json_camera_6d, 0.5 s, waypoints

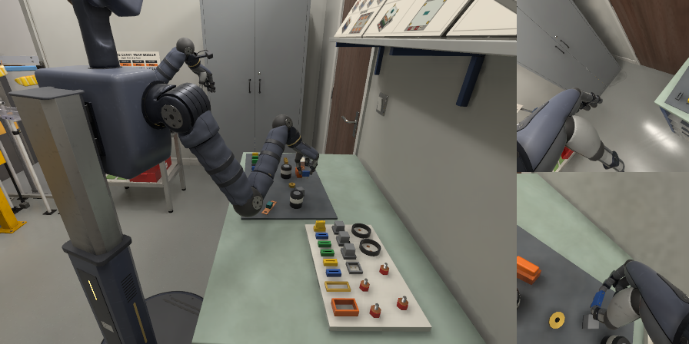R 189 -1 1047, 0 89 46, 100 0 1, 14, tips 15 26 124, 15 65 125, 6 45 62, -10 43 56, -22 42 51. L -246 -380 1259, 0 89 45, -39 41 -82, 96, tips 15 12 123, 21 -106 124, 4 -106 125, -13 -107 122, -28 -104 102. Base. Camera 572, 0 -89 -45
{"right": {"position": [0.189, -0.001, 1.047], "rotation": [-0.012, -0.457, 0.889, 1.000, -0.003, 0.012], "gripper": 0.014, "thumb": [0.015, 0.026, 0.124], "index": [0.015, 0.065, 0.125], "middle": [0.006, 0.045, 0.062], "ring": [-0.010, 0.043, 0.056], "little": [-0.022, 0.042, 0.051]}, "left": {"position": [-0.246, -0.380, 1.259], "rotation": [0.920, 0.181, -0.349, -0.393, 0.415, -0.821], "gripper": 0.096, "thumb": [0.015, 0.012, 0.123], "index": [0.021, -0.106, 0.124], "middle": [0.004, -0.106, 0.125], "ring": [-0.013, -0.107, 0.122], "little": [-0.028, -0.104, 0.102]}, "base": [0.000, 0.000, 0.000]}

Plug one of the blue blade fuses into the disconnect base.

{"right": {"position": [0.201, 0.086, 0.876], "rotation": [-0.010, -0.455, 0.890, 1.000, -0.004, 0.009], "gripper": 0.000, "thumb": [0.015, 0.042, 0.120], "index": [0.018, 0.050, 0.121], "middle": [0.006, 0.045, 0.062], "ring": [-0.011, 0.042, 0.056], "little": [-0.022, 0.042, 0.051]}, "left": {"position": [-0.246, -0.380, 1.259], "rotation": [0.920, 0.181, -0.349, -0.393, 0.416, -0.820], "gripper": 0.096, "thumb": [0.015, 0.012, 0.123], "index": [0.021, -0.106, 0.124], "middle": [0.004, -0.106, 0.125], "ring": [-0.013, -0.107, 0.122], "little": [-0.028, -0.104, 0.102]}, "base": [0.000, 0.000, 0.000]}
